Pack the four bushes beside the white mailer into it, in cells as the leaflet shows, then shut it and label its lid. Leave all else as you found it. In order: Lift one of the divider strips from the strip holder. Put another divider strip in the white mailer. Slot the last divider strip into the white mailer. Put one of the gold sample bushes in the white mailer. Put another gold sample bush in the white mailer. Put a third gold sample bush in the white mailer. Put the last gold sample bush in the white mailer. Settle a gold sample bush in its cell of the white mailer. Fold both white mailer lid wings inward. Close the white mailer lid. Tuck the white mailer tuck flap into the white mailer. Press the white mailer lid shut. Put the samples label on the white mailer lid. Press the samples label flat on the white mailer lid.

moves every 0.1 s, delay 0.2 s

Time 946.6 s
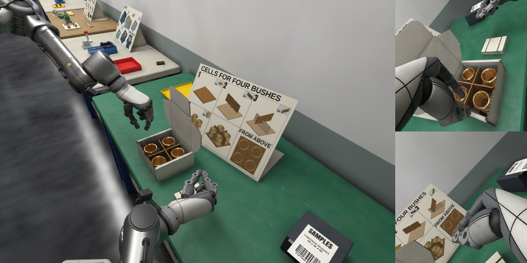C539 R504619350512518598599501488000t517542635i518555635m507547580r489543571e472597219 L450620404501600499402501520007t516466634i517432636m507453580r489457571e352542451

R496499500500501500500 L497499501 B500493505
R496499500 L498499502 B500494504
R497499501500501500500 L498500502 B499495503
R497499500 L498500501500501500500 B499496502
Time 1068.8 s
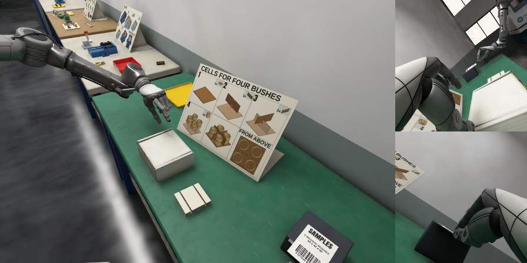C539 R552635297565549558537413532000t518548634i519559636m507549567r489547560e486567205 L466623418539581457444558559044t512491634i516408635m507453581r489457571e357565442

Rt501512496
Rt501512496
Rt501512495
R500500501t501510496i502486495m500500501 Lt500499500i500503500
R502501503t499501498i500495497m500499505r500498504 Lt501497500i500505500
R504501505t498489500i499506499m500499509r500497508
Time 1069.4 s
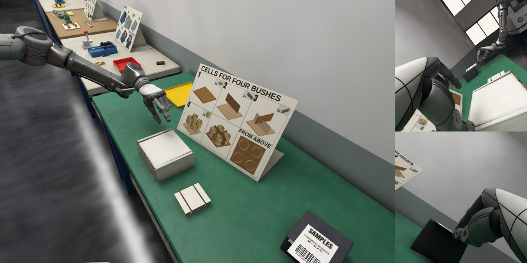C539 R553635296565549558537413532000t518548634i519559636m507549567r489547560e486567205 L465623418539581457444558559044t512491634i516408635m507453581r489457571e357564443

R506500506t497485501i497511500m499501508r500499508 Li500505500
R508499508t498487501i498509500m499501505r500499506 Lt501497500i500505500
R510498509m500500502r500499504 Li500505500
R510498510m500500502 Li500505500
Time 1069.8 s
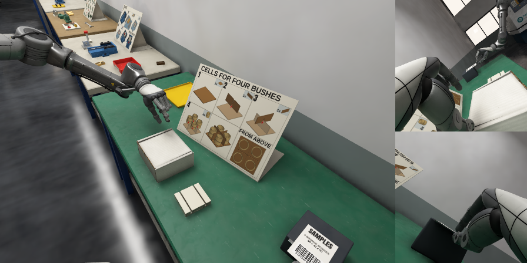C539 R555636298565549558537413532000t517539634i518563635m507548576r489544567e486569206 L465623418539581457444558559039t512488634i516413635m507453581r489457571e357564443

R510499510m500499501 Lt501498500i500505500
R508499508m500499501 Li500505500
Rm500499501 Lt501497500i500505500
Rm500499501 Lt501496500i500505500
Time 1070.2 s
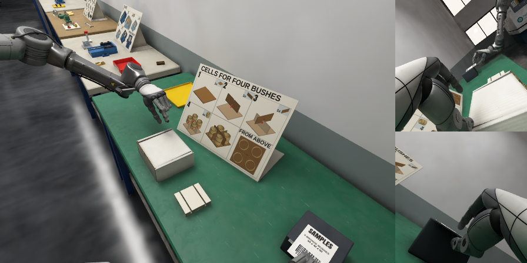C539 R560636302565549558537413532009t516533634i516568635m507548579r489543571e488571209 L465623418539581457444558559033t513486634i516419636m507453581r489457571e357564443

Lt501496500i500505500
Lt501496500i500505500
Lt501496500i500505500
Lt501496500i500505500
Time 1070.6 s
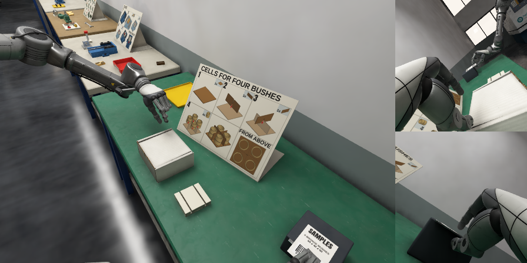C539 R561636303565549558537413532009t516533634i516568635m507547580r489543571e488572210 L465623418539581457444558559026t513482634i517425636m507453581r489457571e357564443

Lt501496500i500505500
Lt501496501i500506500
Lt500496501i500506500
Lt501495500i501506500
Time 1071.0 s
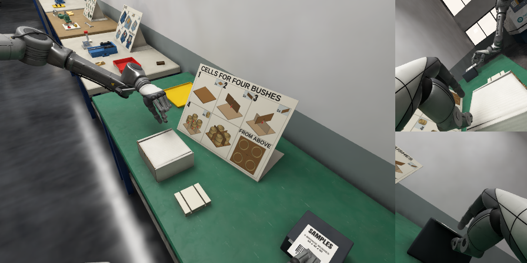C539 R561636303565549558537413532009t516533634i516568635m507547580r489543571e488572210 L465623418539581457444558559018t514477634i517431636m507453581r489457571e357564443

Lt501494500i501506500
Lt501494500i501506500
Lt501495500i500506500
Lt501494500i500505500
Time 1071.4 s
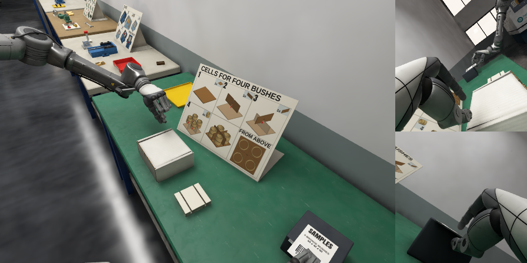C539 R561636303565549558537413532009t516533634i516568635m507547580r489543571e488572210 L465623418539581457444558559009t515471634i518438636m507453581r489457571e357564443

Lt501494500
Lt501494500
Rt500504500i500498500 Lt501494500
Rt501505500i501496500 Lt501495500
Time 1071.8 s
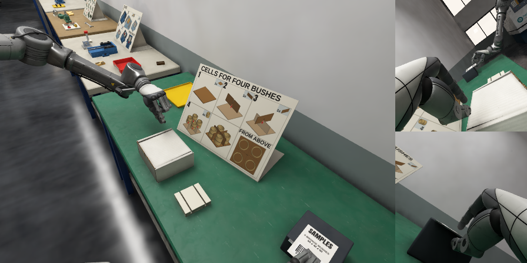C539 R561636303565549558537413532009t516533634i516568635m507547580r489543571e488572210 L465623418539581457444558559000t516464635i518445636m507453581r489457571e357564443

Rt501505500 Lt501494500
Rt501505500i501496500
Rt501504500i500496500 Lt501491497i501508497m500500499r500500499
Rt501504500 Lt501487495i502513495m500500497r500500497
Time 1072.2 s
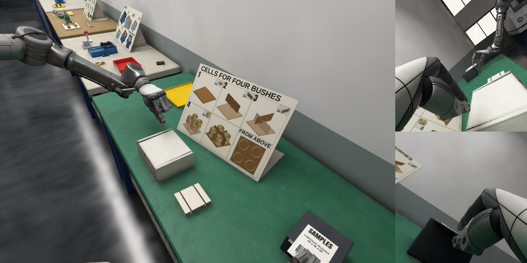C539 R561636303565549558537413532003t516537634i517565635m507547580r489543571e488572210 L465623418539581457444558559000t517459635i518445635m507453581r489457571e357564443

Rt501504500i500496500 Lt501494498i501504499m500500496
Rt500504500i500496500 Lt501489497i501506498r500499498
Rt501504500i501496500 Lt501487496i501508497m500500498r500499498
Rt500503499i500497499 Lt502481493i503516493m500499498r500499498
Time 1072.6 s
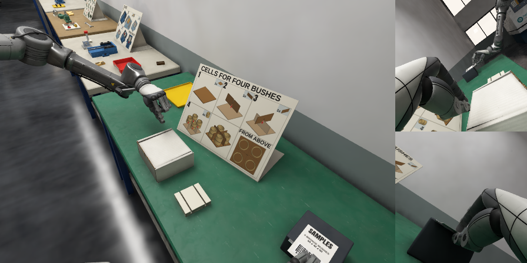C539 R561636303565549558537413532000t517542634i517561635m507547580r489543571e488572210 L465623418539581457444558559000t517459635i518448635m507453578r489457569e357564443

Rt500507497i501492497m500500498r500501498 Lt502479492i503519492m500500497r500499497
Rt501511495i502488495m500500496r500500497 Lt504470486i506527486m500500497r500500497
Rt501511496r500500497 Lt503471487i505527486m500500497r500500497
Rt501512496i502488495m500500497r500500497 Lt501488496i501509496r500500498
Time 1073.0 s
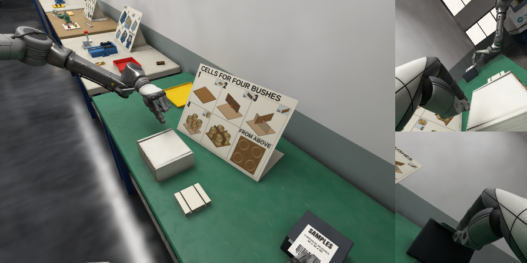C539 R561636303565549558537413532000t517544634i517560636m507547579r489543571e488572210 L465623418539581457444558559000t517457635i518446635m507453575r489455566e357564443

R497497499t501511496m500500497r500500497 Lt502481493i503516493
R495494498t500510496i502487495m500500497r500500497 Lt504468485i506529484m500500499
R493490496t500510497m500500497r500500497 Lt504469485i506530484m500499498r500499498
R491486494500501500500t500509497m500500497r500501497 Lt504469485m500499497
